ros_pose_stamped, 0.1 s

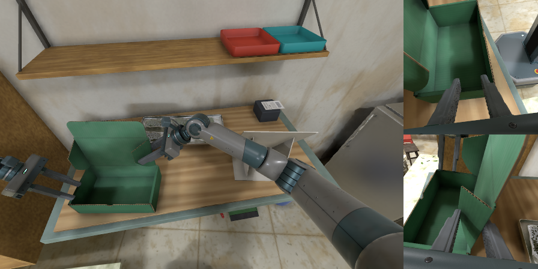R 549 222 989, -4 81 -58, 100 3 -3, 39. L 438 466 932, 2 -65 -76, -100 -2 -1, 40. Base. Head 0 46. Camera 133 1 1539, 69 0 -72, 0 -100 0
right_pose: {position: {x: 0.5488, y: 0.2219, z: 0.9885}, orientation: {x: -0.625, y: -0.632, z: -0.309, w: 0.338}}
right_gripper: {position: 0.0393}
left_pose: {position: {x: 0.4375, y: 0.4657, z: 0.9323}, orientation: {x: 0.670, y: -0.656, z: 0.250, w: 0.241}}
left_gripper: {position: 0.0405}
base: {forward: 0.0000, left: 0.0000, turn_left: 0.000}
head: {pan: -0.002, tilt: 0.802}

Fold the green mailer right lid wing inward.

right_pose: {position: {x: 0.5478, y: 0.1963, z: 0.9890}, orientation: {x: -0.634, y: -0.643, z: -0.292, w: 0.316}}
right_gripper: {position: 0.0443}
left_pose: {position: {x: 0.4366, y: 0.4657, z: 0.9241}, orientation: {x: 0.671, y: -0.657, z: 0.247, w: 0.237}}
left_gripper: {position: 0.0404}
